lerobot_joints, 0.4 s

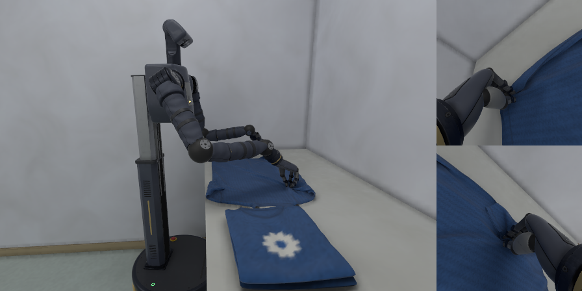R joints 32 29 -49 84 19 -49 34, 608 -156 22, 10 2 -99, 97 20 10, 0, tips 15 39 125, 22 52 126, 3 51 125, -12 47 122, -27 49 109. L joints 8 14 -7 94 -4 -61 28, 562 287 21, 10 3 -99, -95 -29 -10, 0, tips 15 -37 125, 21 -51 126, 2 -51 127, -13 -47 122, -28 -49 110. Torso joints 802. Base. Camera 378 -1178 447, -9 97 -23, 100 9 -2
{"right_j1.pos": 31.5, "right_j2.pos": 29.0, "right_j3.pos": -49.1, "right_j4.pos": 83.6, "right_j5.pos": 19.2, "right_j6.pos": -49.2, "right_j7.pos": 34.3, "right_grip.pos": 0, "right_thumb_x.pos": 15.4, "right_thumb_y.pos": 39.2, "right_thumb_z.pos": 124.9, "right_index_x.pos": 21.7, "right_index_y.pos": 52.4, "right_index_z.pos": 126.3, "right_middle_x.pos": 3.1, "right_middle_y.pos": 50.6, "right_middle_z.pos": 125.2, "right_ring_x.pos": -12.3, "right_ring_y.pos": 47.2, "right_ring_z.pos": 121.6, "right_little_x.pos": -27.1, "right_little_y.pos": 48.7, "right_little_z.pos": 109.0, "left_j1.pos": 7.8, "left_j2.pos": 14.1, "left_j3.pos": -6.9, "left_j4.pos": 94.5, "left_j5.pos": -3.7, "left_j6.pos": -61.4, "left_j7.pos": 27.9, "left_grip.pos": 0, "left_thumb_x.pos": 14.9, "left_thumb_y.pos": -36.7, "left_thumb_z.pos": 125.5, "left_index_x.pos": 21.2, "left_index_y.pos": -51.3, "left_index_z.pos": 126.0, "left_middle_x.pos": 1.7, "left_middle_y.pos": -51.2, "left_middle_z.pos": 127.1, "left_ring_x.pos": -12.8, "left_ring_y.pos": -47.2, "left_ring_z.pos": 122.0, "left_little_x.pos": -28.0, "left_little_y.pos": -49.0, "left_little_z.pos": 109.7, "t1.pos": 802.0, "forward.pos": 0.0, "left.pos": 0.0, "turn_left.pos": 0.0}

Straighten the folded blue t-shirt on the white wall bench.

{"right_j1.pos": 33.8, "right_j2.pos": 31.6, "right_j3.pos": -49.2, "right_j4.pos": 86.9, "right_j5.pos": 24.9, "right_j6.pos": -50.9, "right_j7.pos": 30.1, "right_grip.pos": 0, "right_thumb_x.pos": 20.1, "right_thumb_y.pos": 77.9, "right_thumb_z.pos": 103.3, "right_index_x.pos": 18.5, "right_index_y.pos": 28.7, "right_index_z.pos": 114.7, "right_middle_x.pos": 4.7, "right_middle_y.pos": 40.4, "right_middle_z.pos": 119.9, "right_ring_x.pos": -12.3, "right_ring_y.pos": 47.4, "right_ring_z.pos": 121.6, "right_little_x.pos": -27.5, "right_little_y.pos": 49.4, "right_little_z.pos": 109.0, "left_j1.pos": 7.9, "left_j2.pos": 15.4, "left_j3.pos": -5.9, "left_j4.pos": 97.0, "left_j5.pos": -1.8, "left_j6.pos": -63.9, "left_j7.pos": 26.8, "left_grip.pos": 0, "left_thumb_x.pos": 20.2, "left_thumb_y.pos": -78.6, "left_thumb_z.pos": 103.1, "left_index_x.pos": 18.6, "left_index_y.pos": -28.5, "left_index_z.pos": 115.0, "left_middle_x.pos": 5.2, "left_middle_y.pos": -36.7, "left_middle_z.pos": 119.0, "left_ring_x.pos": -12.8, "left_ring_y.pos": -47.6, "left_ring_z.pos": 122.0, "left_little_x.pos": -27.8, "left_little_y.pos": -49.4, "left_little_z.pos": 109.6, "t1.pos": 802.0, "forward.pos": 0.0, "left.pos": 0.0, "turn_left.pos": 0.0}
